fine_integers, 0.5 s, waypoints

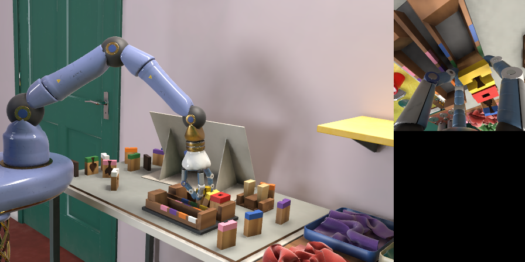R 413 -431 78, 5 -9 -99, 52 -85 10, 34, tips 0 -8 146, 51 29 148, -7 4 147. Base. Camera -631 -1349 574, 73 65 -20, 68 -74 6
41319,-43140,7841,29279,8323,400,3405,0,-808,14616,5071,2931,14823,-743,398,14676,0,0,0

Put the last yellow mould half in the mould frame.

41432,-43608,7943,29419,8170,150,2067,0,-225,14414,3133,1783,14723,-146,758,14488,4,-3,1
